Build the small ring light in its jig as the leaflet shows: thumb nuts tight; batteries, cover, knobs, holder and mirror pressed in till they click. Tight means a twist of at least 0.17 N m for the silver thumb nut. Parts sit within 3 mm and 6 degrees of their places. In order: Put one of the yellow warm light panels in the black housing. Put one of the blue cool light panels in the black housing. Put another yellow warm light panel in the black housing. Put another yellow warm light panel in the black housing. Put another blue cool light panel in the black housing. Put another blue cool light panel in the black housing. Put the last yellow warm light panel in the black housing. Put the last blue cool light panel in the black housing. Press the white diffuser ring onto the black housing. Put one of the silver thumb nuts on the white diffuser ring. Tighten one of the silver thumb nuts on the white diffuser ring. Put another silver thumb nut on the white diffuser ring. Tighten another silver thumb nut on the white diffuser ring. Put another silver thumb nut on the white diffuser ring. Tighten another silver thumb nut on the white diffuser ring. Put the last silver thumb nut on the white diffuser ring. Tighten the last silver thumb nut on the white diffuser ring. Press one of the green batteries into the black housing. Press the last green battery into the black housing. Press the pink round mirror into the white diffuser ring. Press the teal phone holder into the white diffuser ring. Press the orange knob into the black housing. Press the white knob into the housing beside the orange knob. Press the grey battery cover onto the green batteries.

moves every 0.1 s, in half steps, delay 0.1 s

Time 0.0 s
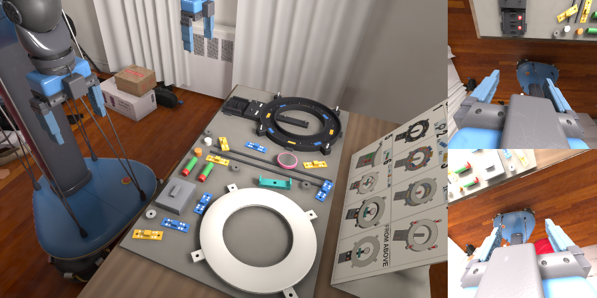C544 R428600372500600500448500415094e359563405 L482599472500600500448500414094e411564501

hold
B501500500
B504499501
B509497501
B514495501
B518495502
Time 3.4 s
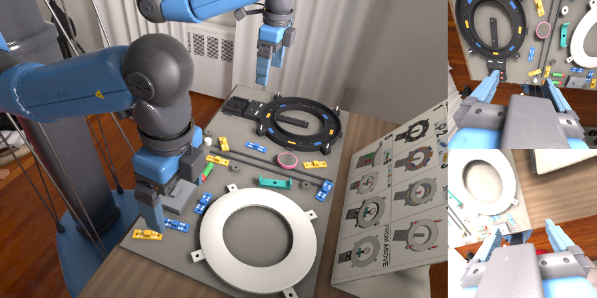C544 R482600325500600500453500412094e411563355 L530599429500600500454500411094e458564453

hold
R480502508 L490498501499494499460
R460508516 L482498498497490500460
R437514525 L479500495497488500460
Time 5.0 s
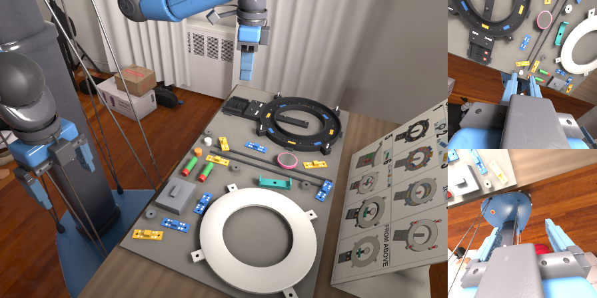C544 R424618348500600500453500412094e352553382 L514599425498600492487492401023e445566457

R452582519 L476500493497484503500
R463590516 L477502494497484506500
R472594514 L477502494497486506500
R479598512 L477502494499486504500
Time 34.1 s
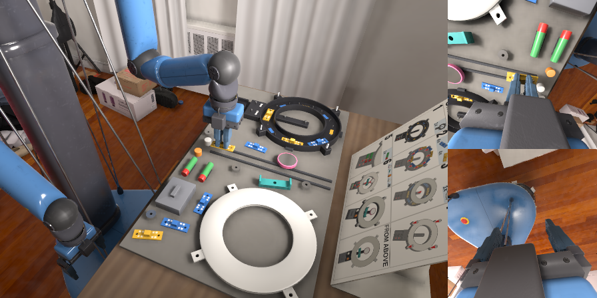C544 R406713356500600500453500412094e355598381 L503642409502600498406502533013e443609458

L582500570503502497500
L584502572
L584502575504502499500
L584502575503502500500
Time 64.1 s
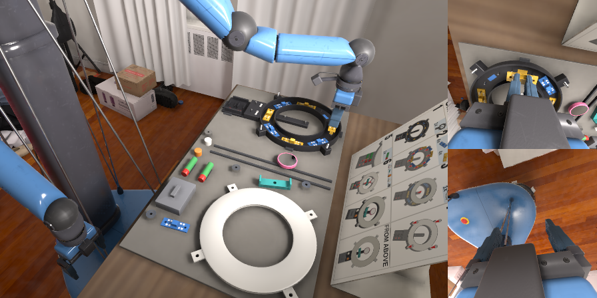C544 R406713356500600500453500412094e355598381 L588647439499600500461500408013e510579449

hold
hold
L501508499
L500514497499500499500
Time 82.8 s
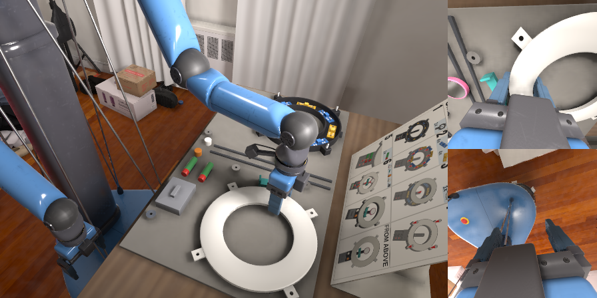C544 R406713356500600500453500412094e355598381 L537652366500600500443500418051e480593422

L510452524
L519462546
L529478570
L534492590500500500500
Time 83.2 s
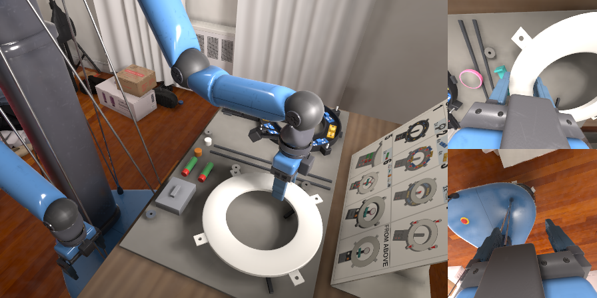C544 R406713356500600500453500412094e355598381 L539642371500600500443500418051e480594424

L535498597
L535496597
L537496595
L538498594
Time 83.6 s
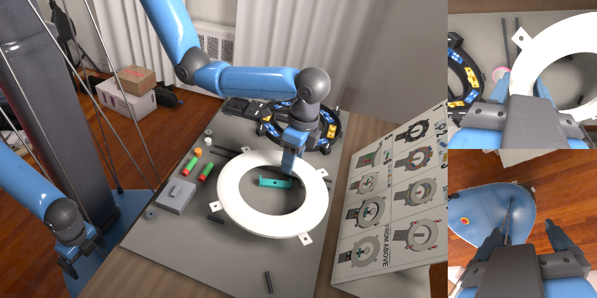C544 R406713356500600500453500412094e355598381 L547641391500600500443500418051e481597434

L541500594
L540504595
L540504595
L540502593
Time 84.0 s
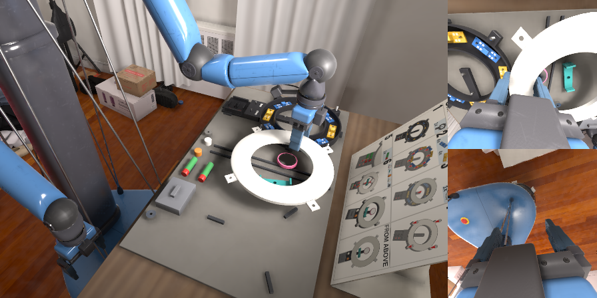C544 R406713356500600500453500412094e355598381 L555641410500600500443500418051e483598442

L541500594
L541498597
L540496595
L538496594
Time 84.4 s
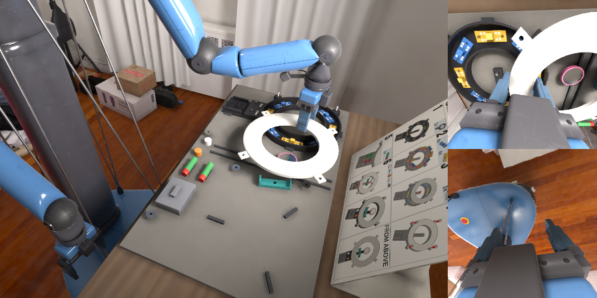C544 R406713356500600500453500412094e355598381 L563642431500600500443500418051e487597449

L540496593
L540496593
L537498592
L533502585
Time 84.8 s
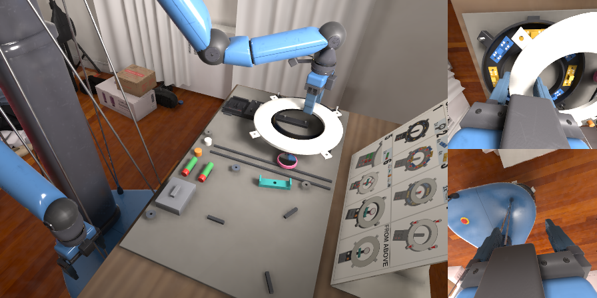C544 R406713356500600500453500412094e355598381 L572641452500600500443500418051e494593456

L523508564
L516510540
L507506518
L501500504
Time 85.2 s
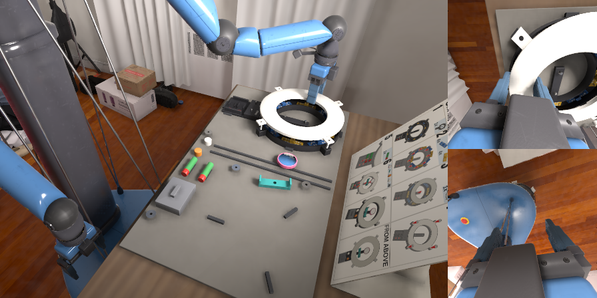C544 R406713356500600500453500412094e355598381 L579643469500600500443500418051e499589462

hold
hold
hold
hold
L501502499499500501500
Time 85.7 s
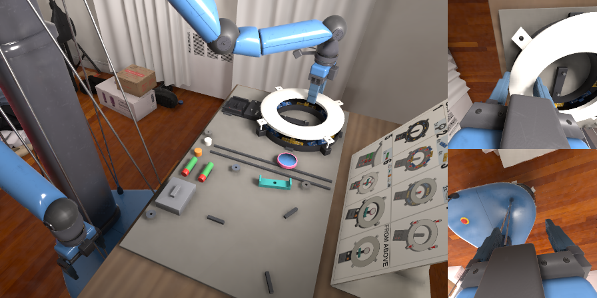C544 R406713356500600500453500412094e355598381 L579643470500600501443500418051e500589463

L501506499
L501506499
L499506499
L497508500
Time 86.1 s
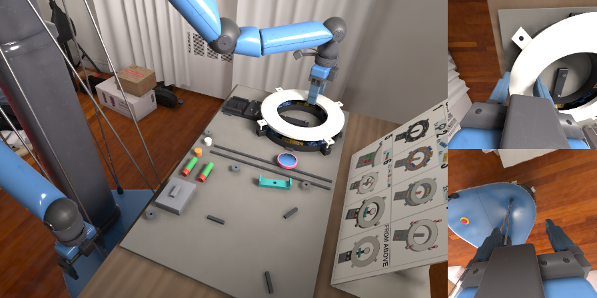C544 R406713356500600500453500412094e355598381 L580645470500600500443500418051e500589463

L499510501
L501512501
L500510500
hold
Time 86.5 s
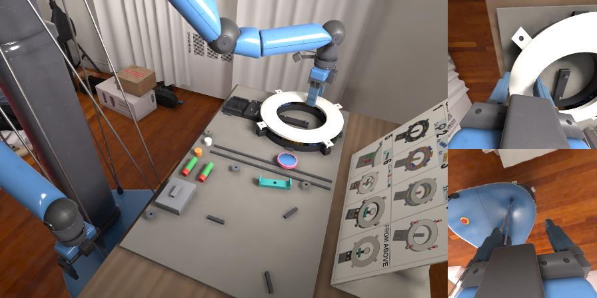C544 R406713356500600500453500412094e355598381 L579647470500600500443500418051e500589463

L500500500
hold
hold
L499504499
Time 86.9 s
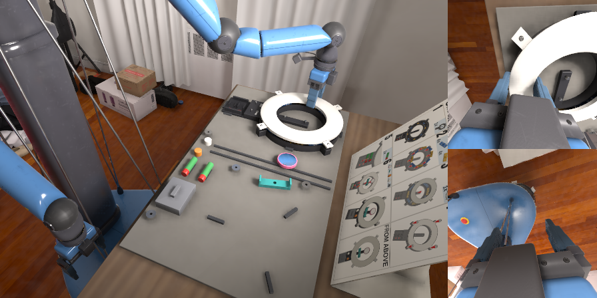C544 R406713356500600500453500412094e355598381 L580648470500600500443500418051e500589463

L499510499
L499512499
L500510500500500500514
L500504500500500500510
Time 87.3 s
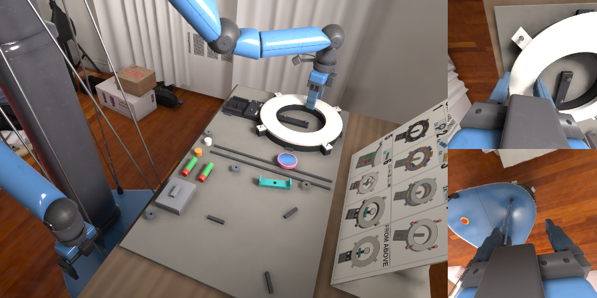C544 R406713356500600500453500412094e355598381 L579650470500600500443500418051e500589463

hold
hold
hold
hold
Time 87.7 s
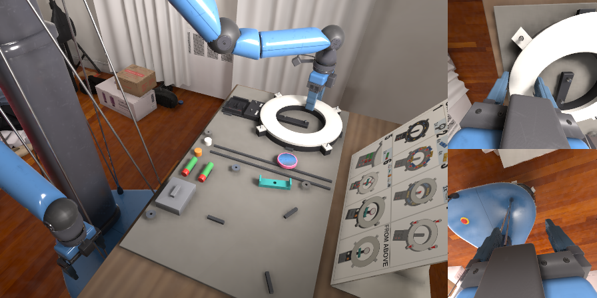C544 R406713356500600500453500412094e355598381 L579650470500600500443500418061e500589463

hold
hold
hold
L500486500
L500472500
